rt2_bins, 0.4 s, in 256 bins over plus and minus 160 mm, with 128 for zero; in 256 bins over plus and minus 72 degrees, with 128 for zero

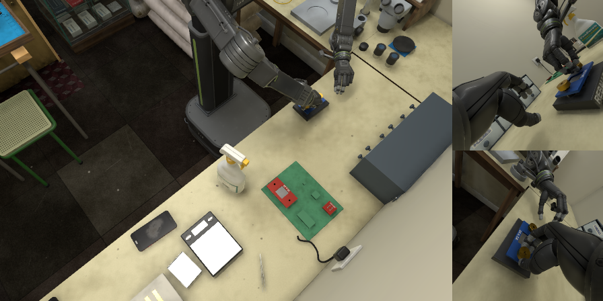R 479 -24 865, -1 0 -100, 13 99 0, 16, tips 10 25 104, 21 54 105, 4 53 104, -8 34 48, -18 34 43. L 516 114 879, 49 -51 -71, -49 51 -71, 38, tips 13 -14 105, 20 -65 105, 5 -64 105, -8 -34 55, -18 -33 50. Base. Camera 783 -713 1903, -32 29 -90, 67 75 0

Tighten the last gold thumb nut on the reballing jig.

0 128 129 128 129 128 100 252 128 128 128 128 128 128 128 128 128 128 129 127 128 129 127 128 128 128 128 128 128 134 128 128 128 128 128 128 128 128 128 128 128 128 128 128 128 128 128 128
